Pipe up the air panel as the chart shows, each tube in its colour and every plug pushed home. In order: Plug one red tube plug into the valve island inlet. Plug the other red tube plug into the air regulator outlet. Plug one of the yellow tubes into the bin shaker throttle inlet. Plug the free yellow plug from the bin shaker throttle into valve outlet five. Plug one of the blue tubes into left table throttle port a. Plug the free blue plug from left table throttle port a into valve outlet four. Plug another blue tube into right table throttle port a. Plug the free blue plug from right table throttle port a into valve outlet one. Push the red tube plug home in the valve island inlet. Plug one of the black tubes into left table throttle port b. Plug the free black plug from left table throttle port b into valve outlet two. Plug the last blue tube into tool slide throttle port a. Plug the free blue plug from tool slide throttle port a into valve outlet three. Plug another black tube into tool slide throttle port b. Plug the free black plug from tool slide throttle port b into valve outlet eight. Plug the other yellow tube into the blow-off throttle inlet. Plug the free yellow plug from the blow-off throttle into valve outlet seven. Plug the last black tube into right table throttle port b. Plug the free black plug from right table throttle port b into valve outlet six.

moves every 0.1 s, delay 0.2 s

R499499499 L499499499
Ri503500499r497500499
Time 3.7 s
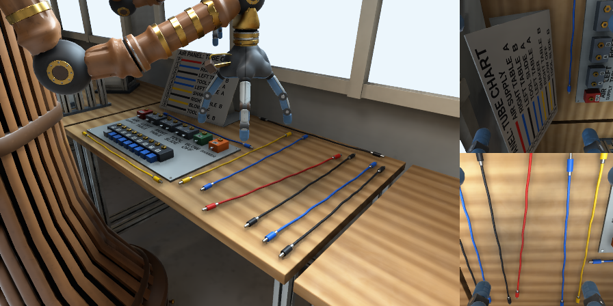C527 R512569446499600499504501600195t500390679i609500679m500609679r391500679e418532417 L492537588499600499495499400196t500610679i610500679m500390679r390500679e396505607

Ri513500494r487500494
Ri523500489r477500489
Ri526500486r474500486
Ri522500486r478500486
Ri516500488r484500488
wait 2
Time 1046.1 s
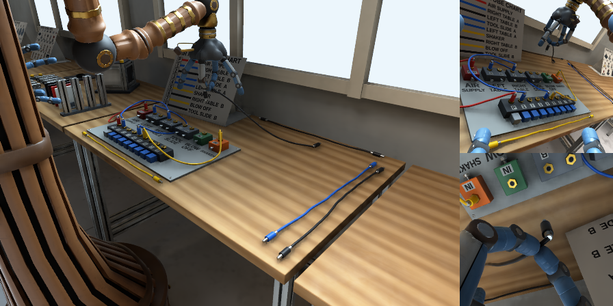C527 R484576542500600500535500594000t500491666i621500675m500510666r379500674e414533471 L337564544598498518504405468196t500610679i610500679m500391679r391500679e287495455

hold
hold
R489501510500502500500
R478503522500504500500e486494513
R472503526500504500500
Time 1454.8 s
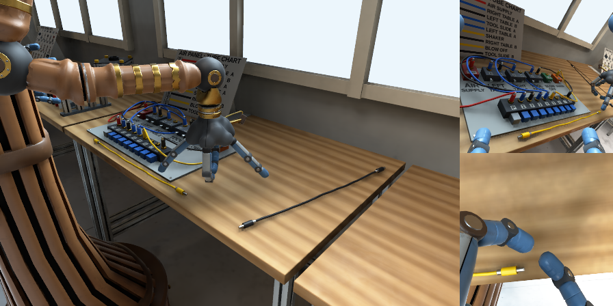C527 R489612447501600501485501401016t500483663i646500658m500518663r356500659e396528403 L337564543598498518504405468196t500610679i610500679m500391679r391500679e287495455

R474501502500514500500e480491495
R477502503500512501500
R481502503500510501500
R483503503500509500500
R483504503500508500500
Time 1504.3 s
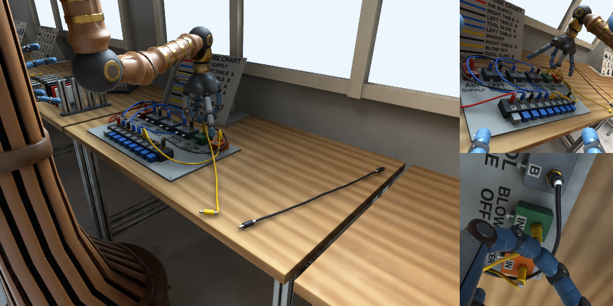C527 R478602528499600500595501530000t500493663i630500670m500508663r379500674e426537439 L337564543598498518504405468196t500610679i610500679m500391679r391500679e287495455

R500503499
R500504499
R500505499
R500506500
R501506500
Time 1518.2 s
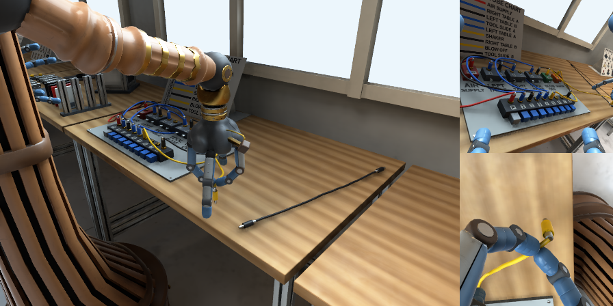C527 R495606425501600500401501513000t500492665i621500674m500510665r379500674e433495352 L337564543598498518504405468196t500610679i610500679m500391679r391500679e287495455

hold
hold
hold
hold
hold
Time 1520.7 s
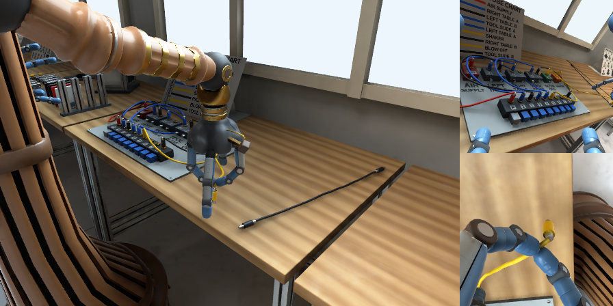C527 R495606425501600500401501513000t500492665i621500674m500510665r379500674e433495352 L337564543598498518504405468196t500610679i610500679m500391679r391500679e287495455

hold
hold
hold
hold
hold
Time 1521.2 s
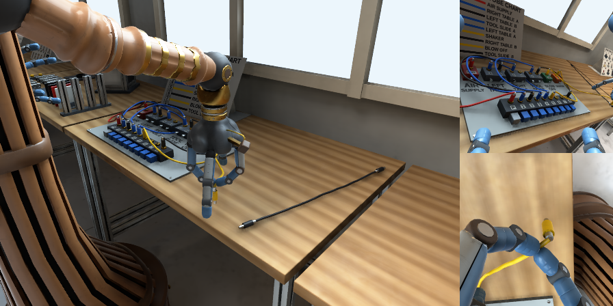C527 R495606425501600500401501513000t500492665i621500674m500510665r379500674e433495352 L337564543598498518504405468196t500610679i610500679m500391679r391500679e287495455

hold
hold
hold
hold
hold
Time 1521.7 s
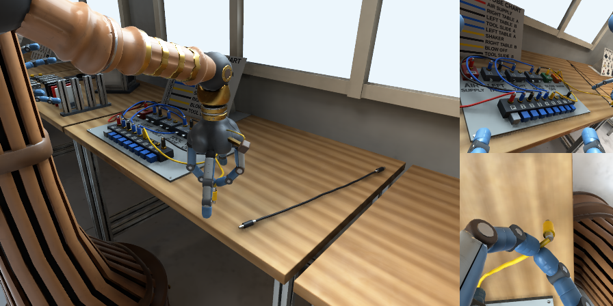C527 R495606425501600500401501513000t500492665i621500674m500510665r379500674e433495352 L337564543598498518504405468196t500610679i610500679m500391679r391500679e287495455

hold
hold
R496497505500503500500
R491495510500508500500
R487493514500512500500
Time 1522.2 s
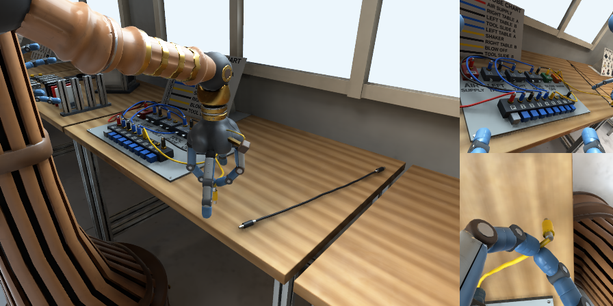C527 R495606425501600500401501513000t500492665i621500674m500510665r379500674e433495352 L337564543598498518504405468196t500610679i610500679m500391679r391500679e287495455

R485491517500514500500
R485490519499516500500
R486491519499516500500
R486492518500516500500e479515514
R485493518500515500500
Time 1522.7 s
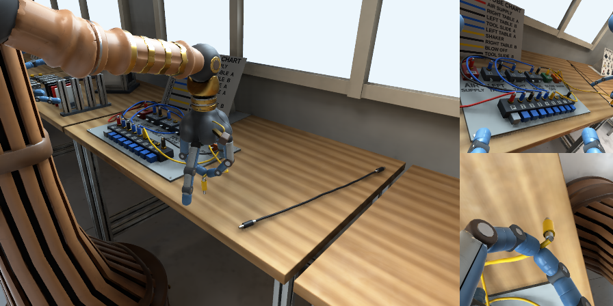C527 R488602432501600500406501535000t500492665i621500674m500510665r379500674e424501356 L337564543598498518504405468196t500610679i610500679m500391679r391500679e287495455

R485494518500515500500
R486495517500516501500
R486495516500516501500
R486496516500515500500
R487496516499515500500
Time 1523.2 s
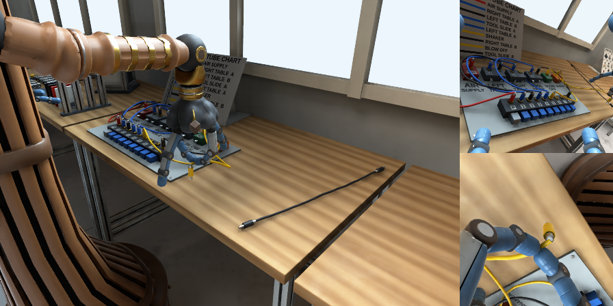C527 R480598441501600500421501562000t500492665i621500674m500510665r379500674e414508364 L337564543598498518504405468196t500610679i610500679m500391679r391500679e287495455

R488496516499516501500
R488496516500516501500
R488496516500515500500
R488497516500515500500
R488497515500516500500
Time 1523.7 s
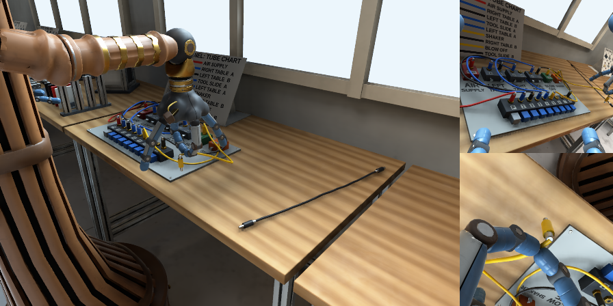C527 R473596449500600499443501582000t500492665i621500674m500510665r379500674e405513371 L337564543598498519504405468196t500610679i610500679m500391679r391500679e287495455

R489497515500516501500
R489497515500515501500
R489497516500515500500
R489497516500515500500
R490497516500515501500
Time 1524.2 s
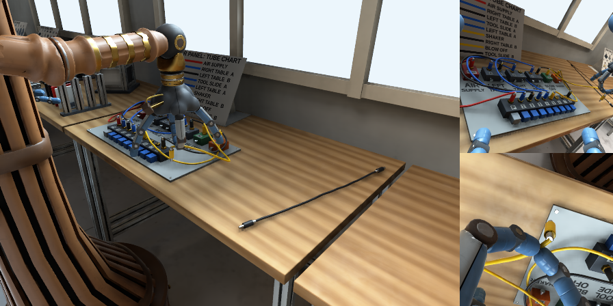C527 R466594457500600500470501595000t500492665i621500674m500510665r379500674e398517379 L337564543598498519504405468196t500610679i610500679m500391679r391500679e287495455

R490497515500516501500
R490498516500516500500
R491498516500515500500
R491498516500515501500
R491498515500515501500
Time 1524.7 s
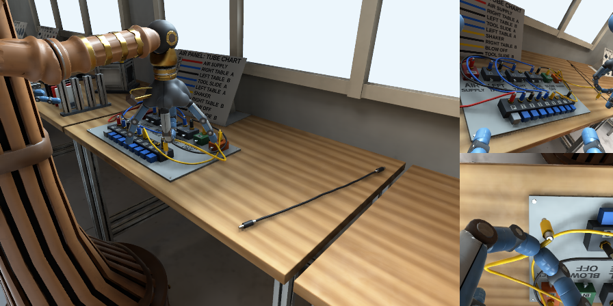C527 R460593465500600500500500600000t500492665i621500674m500510665r379500674e393520386 L337564543598498519504405468196t500610679i610500679m500391679r391500679e287495455

R495499509500509500500
R499500504
hold
hold
hold
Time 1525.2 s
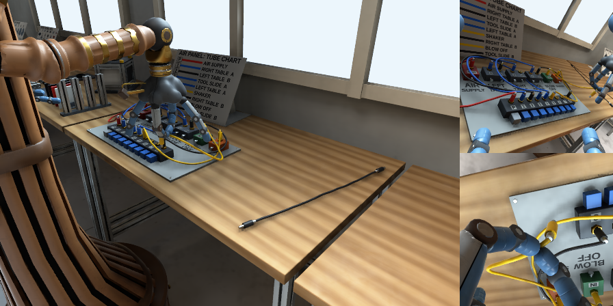C527 R456592471500600500520500598000t500492665i621500674m500510665r379500674e390521391 L337564543598498518504405468196t500610679i610500679m500391679r391500679e287495455

hold
R500500500
hold
R501501500
hold
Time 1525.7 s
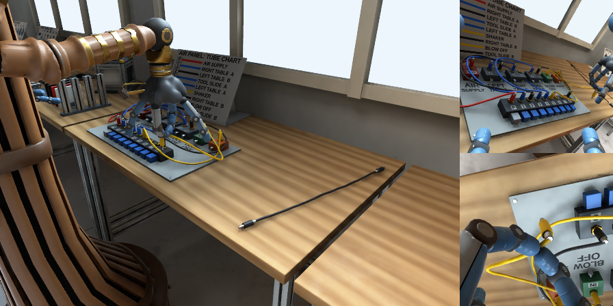C527 R456592471500600500520500598000t500492665i621500674m500510665r379500674e390521391 L337564543598498518504405468196t500610679i610500679m500391679r391500679e287495455

hold
hold
hold
hold
R500500502500502500500
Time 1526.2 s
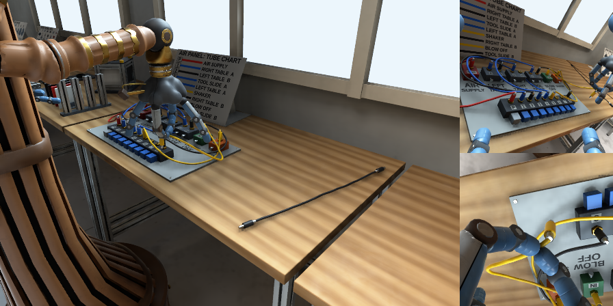C527 R456592470500600500519500598000t500492665i621500674m500510665r379500674e390521391 L337564543598498518504405468196t500610679i610500679m500391679r391500679e287495455

R497499507500507500500
R493499512500513500500
R492499514499516500500
R491499515499516500500
R491498515500515500500
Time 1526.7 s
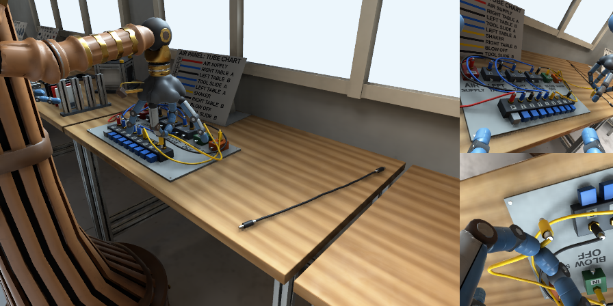C527 R455592473500600500530500595000t500492665i621500674m500510665r379500674e389522393 L337564543598498518504405468196t500610679i610500679m500391679r391500679e287495455

R492498516501515500500
R492499516501515501500
R492500516500515501500
R492500517500513500500
R493500518500511500500
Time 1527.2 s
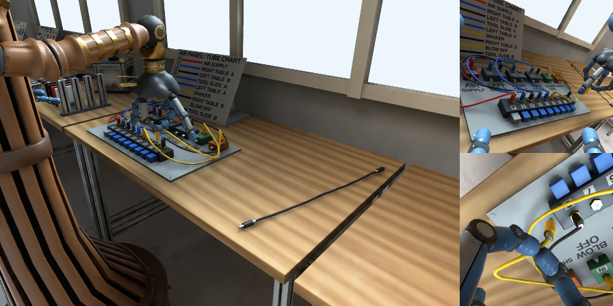C527 R450591481500600500557500582000t500492665i621500674m500510665r379500674e386524400 L337564543598498518504405468196t500610679i610500679m500391679r391500679e287495455

R494500518500510500500
R494501518500510500500
R493501518500510501500
R493501517501511501500
R494501515501511500500
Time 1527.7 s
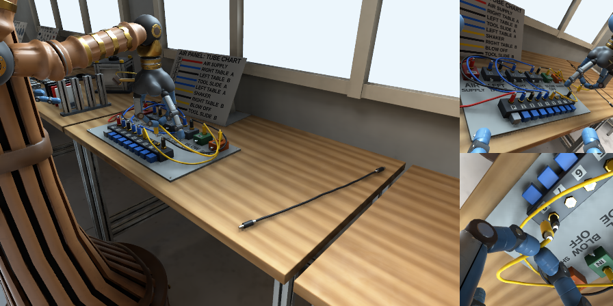C527 R445591491500600500573500568000t500492665i621500674m500510665r379500674e385526407 L337564543598498519504405468196t500610679i610500679m500391679r391500679e287495455

R495501513500510500500
R497502511500510500500
R498503508500509500500e502501504
R499503504500506500500
R500504501501503501500
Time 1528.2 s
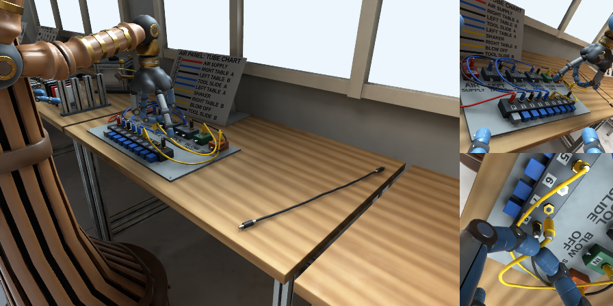C527 R442592499500600500586500552000t500492665i621500674m500510665r379500674e386528413 L337564543598498518504405468196t500610679i610500679m500391679r391500679e287495455

R501506500
R501508499500500500500
R500510500
R500511500
R501508500
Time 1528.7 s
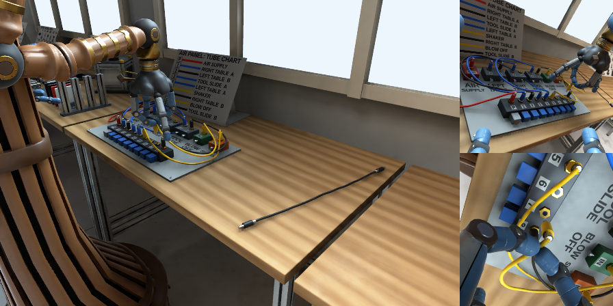C527 R441595500499600500589501546000t500492665i621500674m500510665r379500674e386528413 L337564543598498518504405468196t500610679i610500679m500391679r391500679e287495455

R501506500
hold
R501501500
hold
hold
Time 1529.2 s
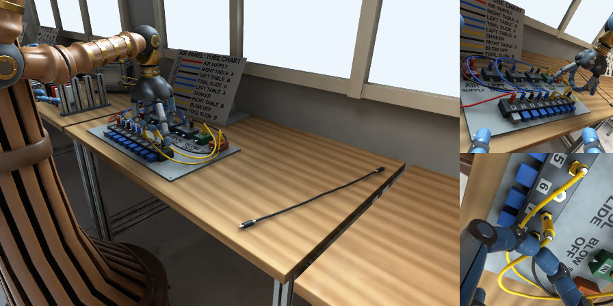C527 R441599500499600500589500546000t500492665i621500674m500510665r379500674e386528413 L337564543598498518504405468196t500610679i610500679m500391679r391500679e287495455

hold
hold
hold
hold
hold
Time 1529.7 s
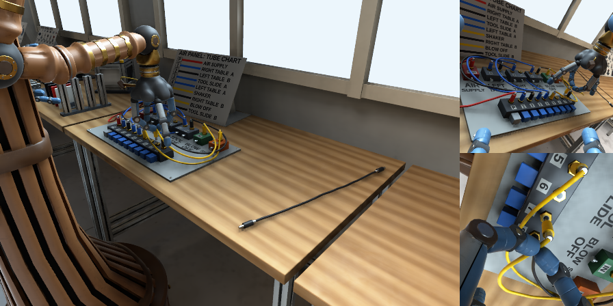C527 R441599500499600500589500546000t500492665i621500674m500510665r379500674e386528413 L337564543598498518504405468196t500610679i610500679m500391679r391500679e287495455

hold
hold
hold
hold
hold
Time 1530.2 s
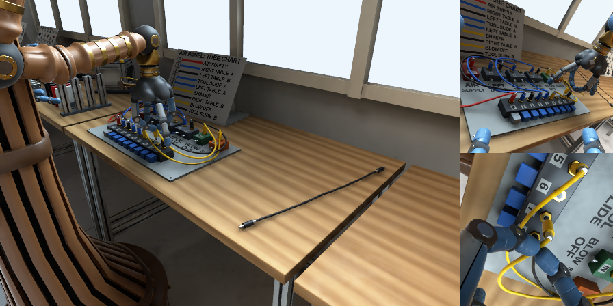C527 R441599500499600500589500546000t500492665i621500674m500510665r379500674e386528413 L337564543598498518504405468196t500610679i610500679m500391679r391500679e287495455

hold
hold
hold
hold
hold
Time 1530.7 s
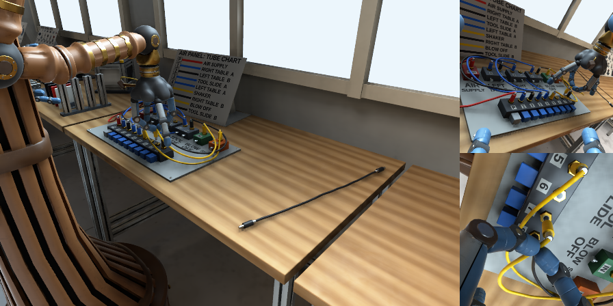C527 R441599500499600500589500546000t500492665i621500674m500510665r379500674e386528413 L337564543598498518504405468196t500610679i610500679m500391679r391500679e287495455

hold
hold
hold
hold
hold
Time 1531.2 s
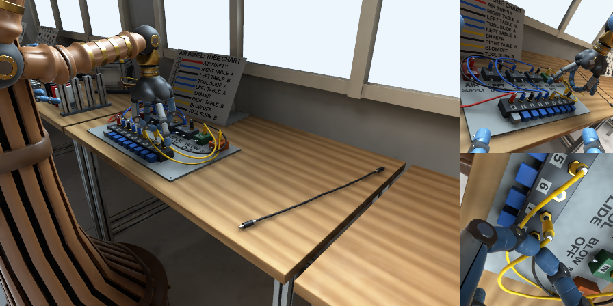C527 R441599500499600500589500546000t500492665i621500674m500510665r379500674e386528413 L337564543598498518504405468196t500610679i610500679m500391679r391500679e287495455

hold
hold
hold
hold
hold
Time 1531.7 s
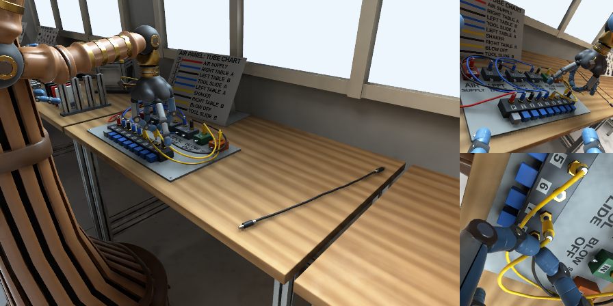C527 R441599500499600500589500546000t500492665i621500674m500510665r379500674e386528413 L337564543598498518504405468196t500610679i610500679m500391679r391500679e287495455

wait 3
R501501500
R501502500
R501503500
R502503500
R502503500
R501503500
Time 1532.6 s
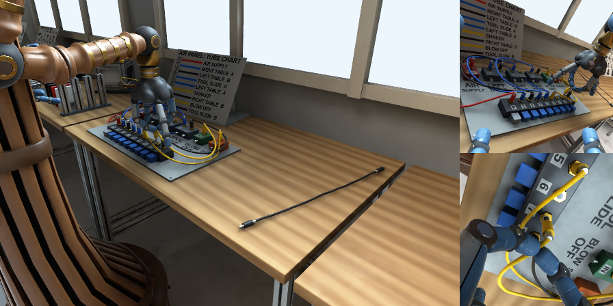C527 R441599500499600500589500546000t500492665i621500674m500510665r379500674e386528413 L337564543598498518504405468196t500610679i610500679m500391679r391500679e287495455

R501503500
hold
R501501500
hold
hold
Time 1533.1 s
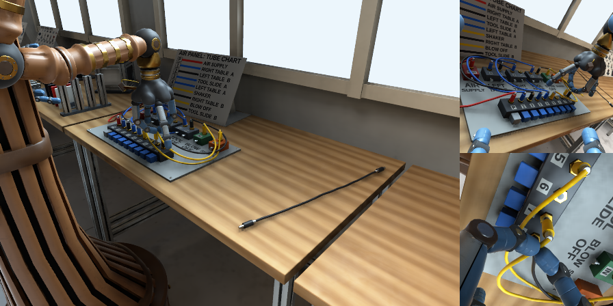C527 R442601499499600500589500546000t500492665i621500674m500510665r379500674e386528413 L337564543598498518504405468196t500610679i610500679m500391679r391500679e287495455

hold
hold
hold
hold
hold
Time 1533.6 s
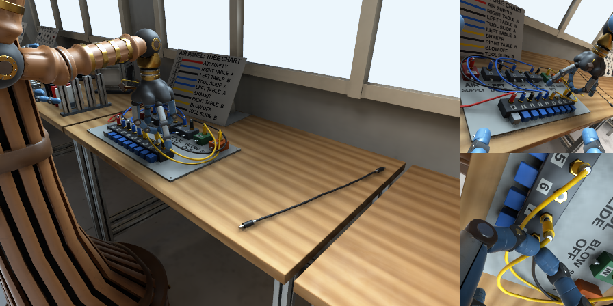C527 R442601499499600500589500546000t500492665i621500674m500510665r379500674e386528413 L337564543598498518504405468196t500610679i610500679m500391679r391500679e287495455

hold
hold
hold
hold
hold
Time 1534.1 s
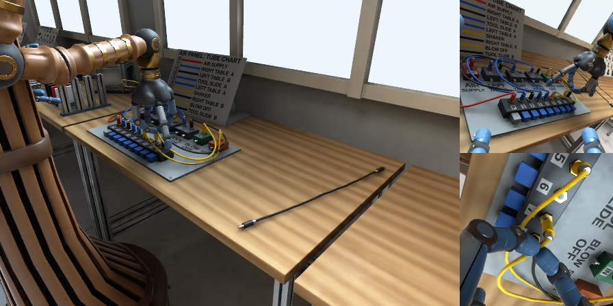C527 R442601499499600500589500546000t500492665i621500674m500510665r379500674e386528413 L337564543598498518504405468196t500610679i610500679m500391679r391500679e287495455

hold
hold
hold
hold
hold
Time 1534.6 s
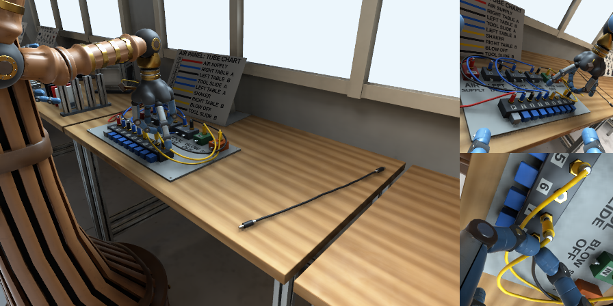C527 R442601499499600500589500546000t500492665i621500674m500510665r379500674e386528413 L337564543598498518504405468196t500610679i610500679m500391679r391500679e287495455

hold
hold
hold
hold
hold
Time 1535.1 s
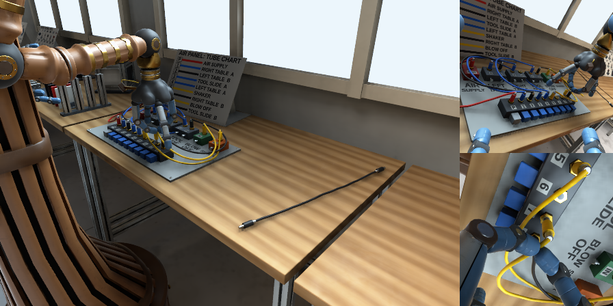C527 R442601499499600500589500546000t500492665i621500674m500510665r379500674e386528413 L337564543598498518504405468196t500610679i610500679m500391679r391500679e287495455

hold
hold
hold
hold
hold
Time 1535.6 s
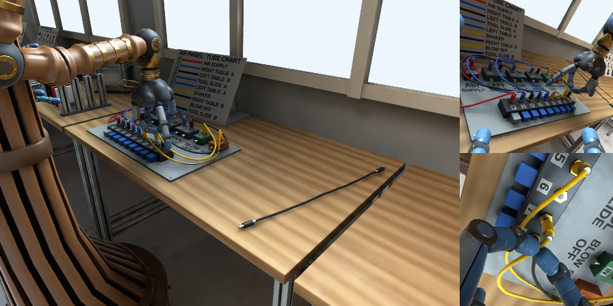C527 R442601499499600500589500546000t500492665i621500674m500510665r379500674e386528413 L337564543598498518504405468196t500610679i610500679m500391679r391500679e287495455

hold
R501501500
hold
hold
hold
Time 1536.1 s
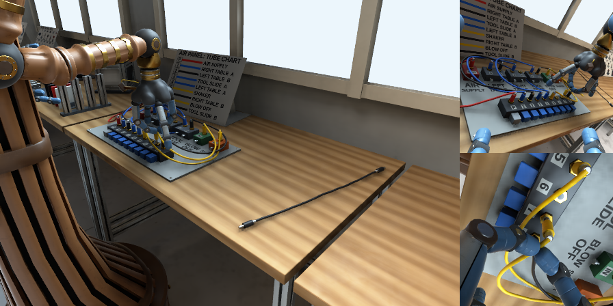C527 R442601499499600500589500546000t500492665i621500674m500510665r379500674e386528413 L337564543598498518504405468196t500610679i610500679m500391679r391500679e287495455

hold
hold
hold
hold
hold
hold
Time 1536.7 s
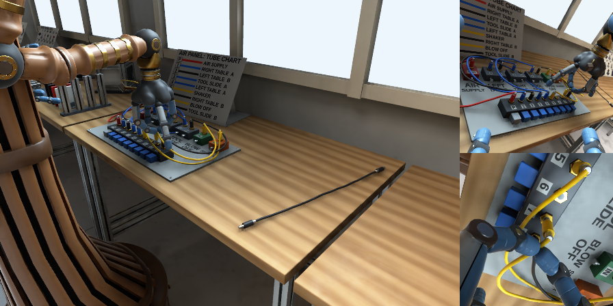C527 R442601499499600500589500546000t500492665i621500674m500510665r379500674e386528413 L337564543598498518504405468196t500610679i610500679m500391679r391500679e287495455

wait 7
R501501500
R501502500
hold
R501502500
R501502501
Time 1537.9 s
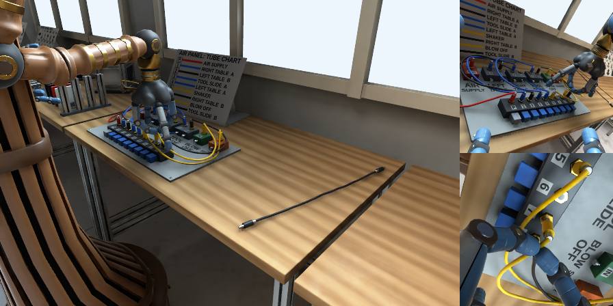C527 R442602499499600500589500546000t500492665i621500674m500510665r379500674e386528413 L337564543598498518504405468196t500610679i610500679m500391679r391500679e287495455

R501502501
R501502500
R501502500
hold
R501501500
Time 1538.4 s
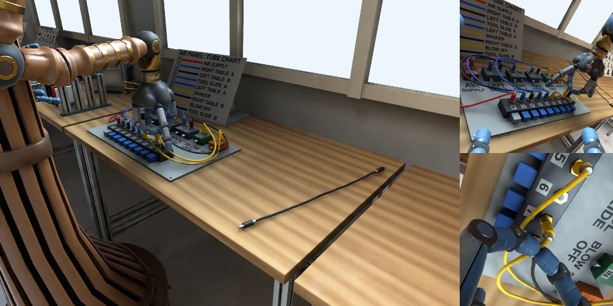C527 R442603500499600500589500546000t500492665i621500674m500510665r379500674e386528413 L337564543598498518504405468196t500610679i610500679m500391679r391500679e287495455

hold
hold
hold
R501501500t500509493i501500500m500488491r499500500
R501502500t500511491i499500501m500484488r501500500
R501503501i497500502r503500501
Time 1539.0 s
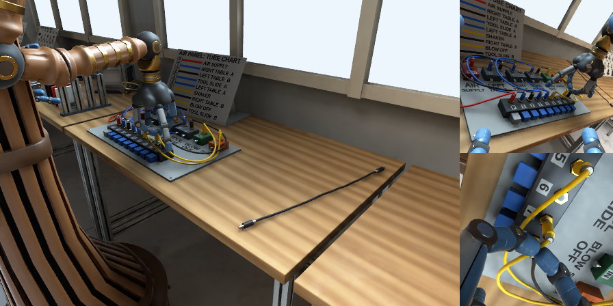C527 R442603499499600500589500546000t500492665i621500674m500510665r379500674e386528413 L337564543598498518504405468196t500610679i610500679m500391679r391500679e287495455

R500504501i495500502r504500502
Rm500484488r504500502
R500503500i497500501
R500504500
R500505500
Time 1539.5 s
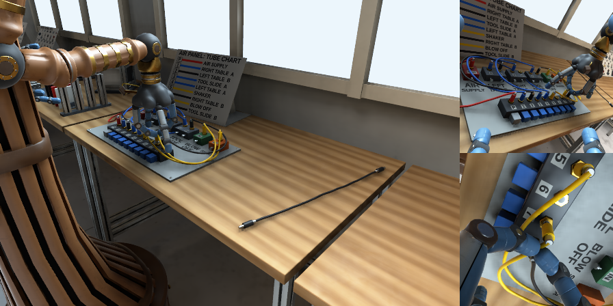C527 R442604500499600500589500546000t500492665i617500676m500510665r382500676e386528413 L337564543598498518504405468196t500610679i610500679m500391679r391500679e287495455

R500504501
R500504501r501500500
R501504501
R501504501
R501504501
